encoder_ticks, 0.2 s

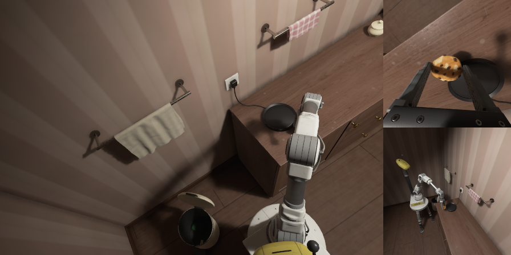R joints 41 27 -11 96 7 49 -19, 363 -404 890, 9 -11 -99, 58 81 -4, 64. Torso joints 166. Camera -9 171 1973, 55 -8 -83, -48 -85 -23
2514,2356,1919,3145,2124,2605,1830,64,166

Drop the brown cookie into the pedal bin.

2461,2296,1934,3244,2102,2569,1839,60,166
